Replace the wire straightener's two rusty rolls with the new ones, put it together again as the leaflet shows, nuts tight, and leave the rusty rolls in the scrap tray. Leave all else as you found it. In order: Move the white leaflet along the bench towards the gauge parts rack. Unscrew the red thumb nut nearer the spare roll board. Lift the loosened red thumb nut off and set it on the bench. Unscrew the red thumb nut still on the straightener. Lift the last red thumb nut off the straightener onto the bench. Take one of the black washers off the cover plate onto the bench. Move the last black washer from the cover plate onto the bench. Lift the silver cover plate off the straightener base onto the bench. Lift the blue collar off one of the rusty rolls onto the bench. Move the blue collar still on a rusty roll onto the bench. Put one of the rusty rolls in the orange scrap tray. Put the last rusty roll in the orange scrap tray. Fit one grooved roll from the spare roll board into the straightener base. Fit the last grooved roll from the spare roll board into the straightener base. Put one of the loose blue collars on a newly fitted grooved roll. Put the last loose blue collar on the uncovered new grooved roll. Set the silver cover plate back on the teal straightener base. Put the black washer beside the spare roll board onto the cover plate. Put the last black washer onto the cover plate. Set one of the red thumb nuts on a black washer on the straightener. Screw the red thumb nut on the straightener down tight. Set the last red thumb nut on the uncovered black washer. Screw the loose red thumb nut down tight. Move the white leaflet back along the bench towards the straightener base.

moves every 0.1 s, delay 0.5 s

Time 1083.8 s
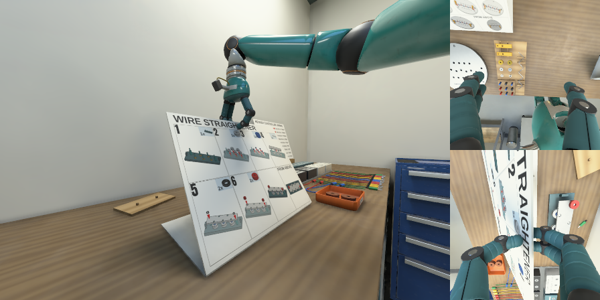C502 R508494366500600500434500575003t500488629i512508633m488508632e572456333 L384459255499600499575501566126t500575645i512426647m488426647e398435190 E459502

Rt500495500i500504499m500504499
Rt500489501i500513499m500512499
Rt500482501i500520499m500519499
Rt500486501
Rt500493500
hold
R500499500i500501499
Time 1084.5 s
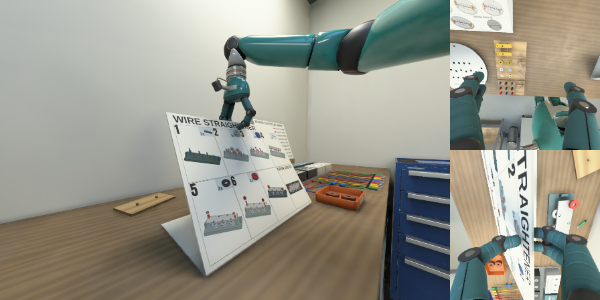C502 R508494366500600501434500575015t500482629i512514632m488514631e572456333 L384459255499600499575501566126t500575645i512426647m488426647e398435190 E459502

R500496500
R500486500
R500475500
R500467498
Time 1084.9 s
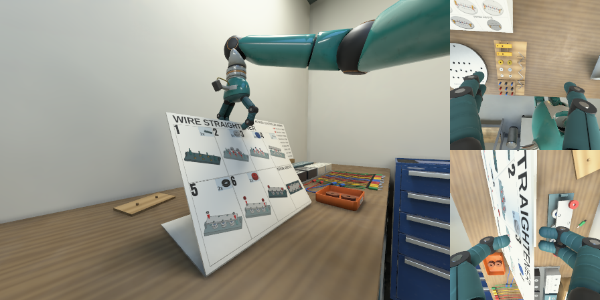C502 R508494366500600501434500575044t500469630i512530631m488529631e572456333 L384459255499600499575501566126t500575645i512426647m488426647e398435190 E459502

R500465494e492482496
R502473482e503482493
R504485468e513489491
R506494457
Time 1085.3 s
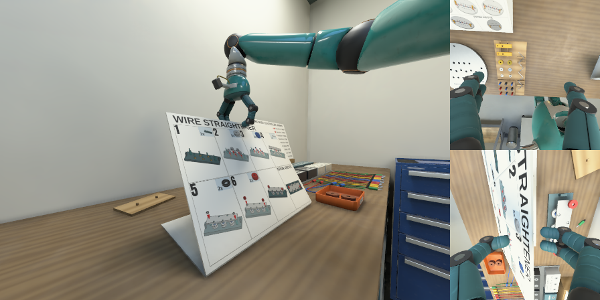C502 R508490366500600501434500575044t500469630i512530630m488530631e571454333 L384459255499600499575501566126t500575645i512426647m488426647e398435190 E459502

R507500451
R506499453
R505500460
R503500471
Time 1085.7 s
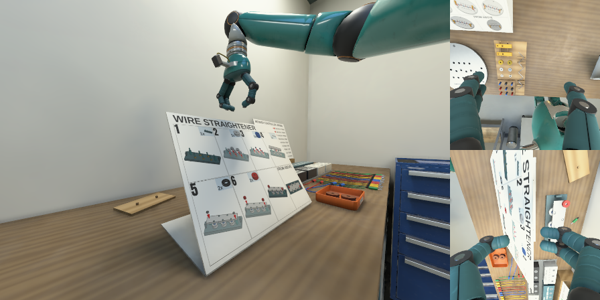C502 R509477359500600501434499575044t500469630i512530630m488530631e572448330 L384459254499600499575501566126t500575645i512426647m488426647e398435190 E459502

R502500482
R501500492
hold
hold
